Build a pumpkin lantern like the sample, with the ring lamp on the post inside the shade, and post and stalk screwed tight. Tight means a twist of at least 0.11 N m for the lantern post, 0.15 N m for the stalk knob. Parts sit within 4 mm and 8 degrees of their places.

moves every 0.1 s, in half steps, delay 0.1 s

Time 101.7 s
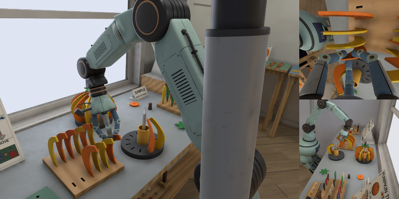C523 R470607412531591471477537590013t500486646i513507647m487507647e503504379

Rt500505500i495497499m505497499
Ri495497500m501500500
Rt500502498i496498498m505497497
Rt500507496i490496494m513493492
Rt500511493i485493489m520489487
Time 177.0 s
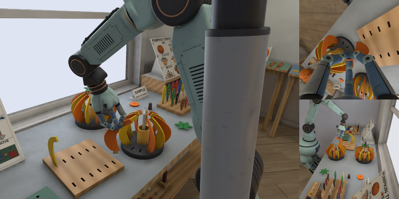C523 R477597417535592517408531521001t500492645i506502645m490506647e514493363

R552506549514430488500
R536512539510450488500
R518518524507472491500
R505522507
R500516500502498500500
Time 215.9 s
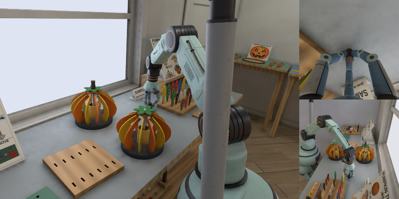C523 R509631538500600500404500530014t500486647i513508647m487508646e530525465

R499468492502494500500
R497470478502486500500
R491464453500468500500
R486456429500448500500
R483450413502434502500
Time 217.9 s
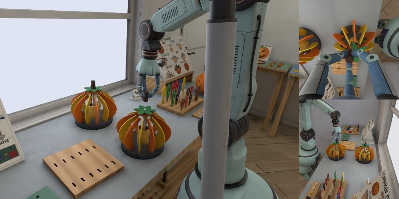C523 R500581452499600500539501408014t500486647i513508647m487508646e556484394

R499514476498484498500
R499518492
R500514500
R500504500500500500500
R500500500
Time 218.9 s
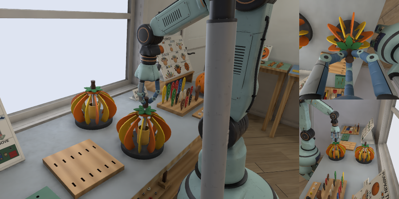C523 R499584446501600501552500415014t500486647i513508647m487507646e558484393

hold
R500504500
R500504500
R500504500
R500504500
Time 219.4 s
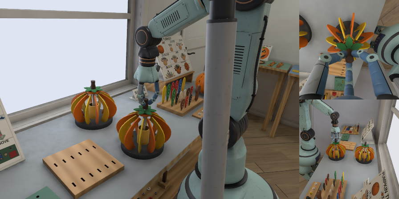C523 R499585446503600502552500415014t500486647i513508647m487507646e557484394

R500504500
R500504500
hold
R500500500
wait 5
R500500500500546502500
R500500500501590504500t500512494m515492492
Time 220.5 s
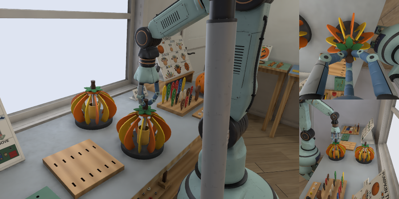C523 R499586446502600502548501412013t500486646i513508647m487508646e557484394

R500502500500606502500
R500502500500608502500t500511494i484492491m513492493
R500502500500608502500
R500502500500608502500i484493491
R500502500500606502500
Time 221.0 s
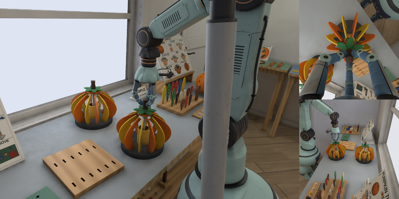C523 R500586446501600501453501412014t500486646i513507646m487508646e557484394

R500502500500610502500
R500502500498608500500
R500502500498608500500i485494492m512492493
R500502500500608500500
R500502500500610500500
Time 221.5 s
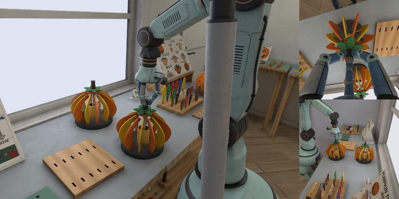C523 R500586446500600500400500495014t500486646i513507646m487508646e557484394

R500502500500606500500
R500502498500608500500
R500502498500608500500
R500502500500608500500
R500502500500608500500
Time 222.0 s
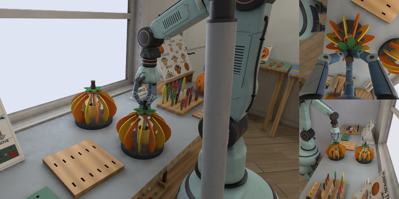C523 R500586446500600500443500582014t500486646i513507646m487508646e557484393

R500502498500608500500
R500502498500608500500m512491493
R500502500500608500500
R500502500498608500500
R500502500498610500500
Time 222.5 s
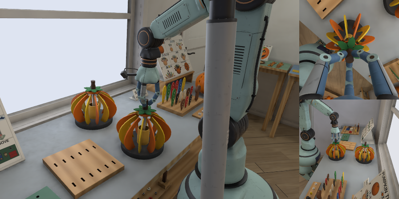C523 R499586445500600501540500592014t500486646i513507646m487508646e558484393

R500502500500608498500
R500502500500608498500
R500502500500608500500
R500502500500608500500
R500502500500608500500
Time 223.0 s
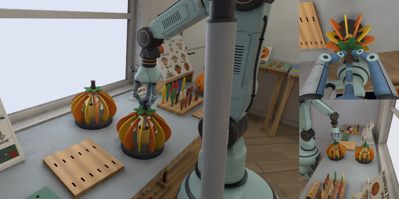C523 R499586446500600500599500515014t500486646i513507646m487508646e557484394

R498502500500602500500t500508496i488496494m509493495
R500502498500562500500t500503499i496498499m503497499
Rt500499500i501500500m499500500
Rt500497500i503502500m497502500
R498502500t500495500i504503500m495503500
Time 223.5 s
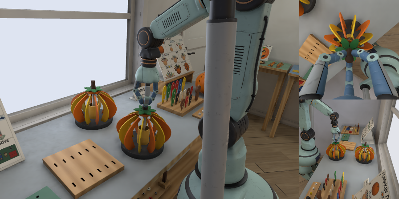C523 R499586446500600500590500457016t500485647i515508647m486508647e557484394

Rt500494500i504503500m495503500
R500500500500500500500m497501500
Rt500498500i501501500
R500500500500492500500
R500500500500454500500
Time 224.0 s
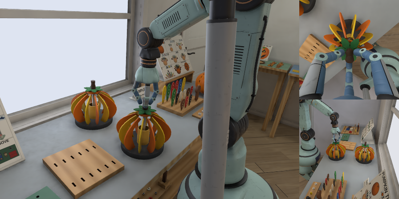C523 R499587446500600500591500458027t500479647i519511647m482511646e557484394

R500500500500412500500
R500500500500396500500
R500500500500392500500
R502500500500392500500
R502500500500390500500
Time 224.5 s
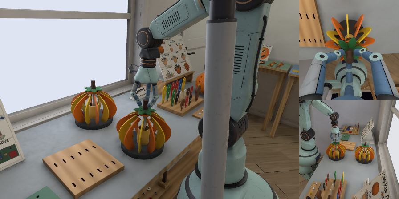C523 R499587446500600500592500540027t500479647i519511647m481510646e557484394

R500500500500390502500
R500500500500392502500
R500500500500390500500
R500500500500392500500
R500500502500392500500
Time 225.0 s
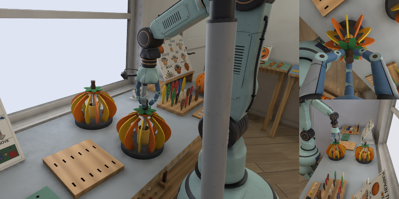C523 R499587445500600500512500599027t500479647i519511647m481510646e557484394

R500500502500390500500
R500500500500390500500
R500500500500392500500
R500500500500390500500
R500500500500392500500
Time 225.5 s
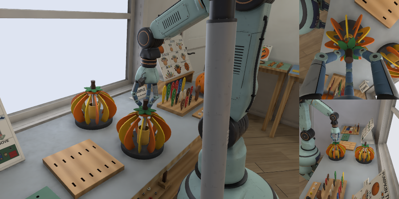C523 R499587446500600500421500561027t500479647i519511647m481510646e557484394

R500500500500390500500
R500500500500390500500
R500500500500392500500
R500500500500390500500
R500500500500390500500
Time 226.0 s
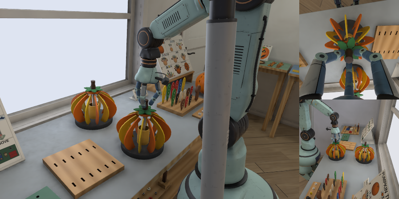C523 R499587446500600500407500463027t500479647i519511647m481510646e557484394

R500500500500390500500
R500500500500390502500
R500500500500390502500
R500500500502390500500
R500500500502390500500
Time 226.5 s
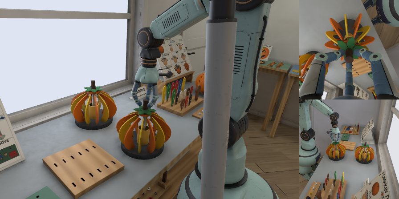C523 R499587446500600500484500401027t500479647i519511647m481510646e557484394

R500500500500390500500
R500500500500398500500
R500500500500438500500
R500500500500478500500
hold
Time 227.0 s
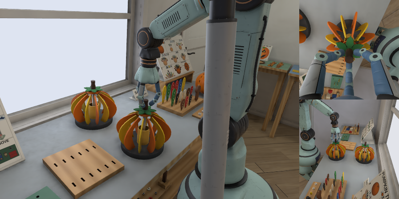C523 R499587446500600500560500420027t500479647i519511647m481510646e557484394

hold
Rt500505500i495497500m504498500
hold
Rt500505500m504498500
Rt500505500i495497500m504498500
Rt500505500i499500500m504498500
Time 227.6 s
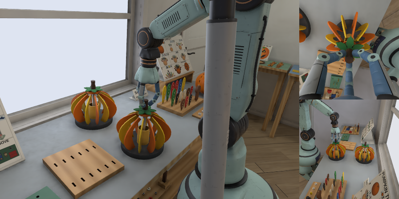C523 R499587446500600500560500420018t500483647i515508647m485509646e557484394

Rt500501500i498499499m501500500
Rt500504497i493496496m505497497
Rt500508495i488493493m510494494
R500500498500508500500i489493494
R500500500500546500500
R500500500500586500500t500507497m508495496
R500500500500606500500t500508496i489495494m509494495
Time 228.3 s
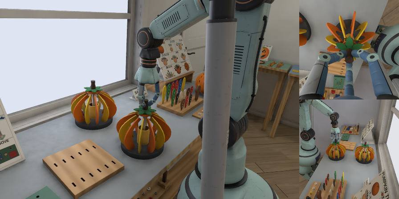C523 R499587446500600500548500412015t500485646i514507646m487508646e557484394

R502500500500610500500t500509496i487494494m510493495
R502500500500610500500t500510496i486493493m511493494
R500500500500610500500t500510495i485493492m512492493
R500500500500610500500
R500500500500608500500
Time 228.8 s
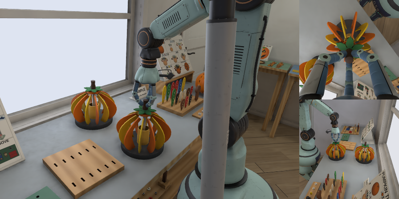C523 R500587446500600500450500414014t500485646i514507646m487508646e557484394

R500500500500610500500
R500500500498608500500
R500500500498608500500
R500500500500608500500
R500500498500610500500
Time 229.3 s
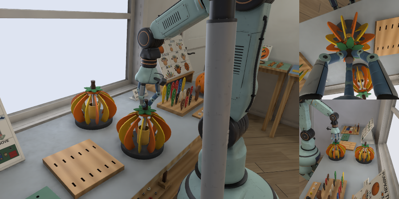C523 R500587446500600500400500498014t500485646i513507646m487508646e557484394

R500500500500610500500
R500500500500610500500
R500500500500610500500
R500500500498608500500
R500500500498610500500
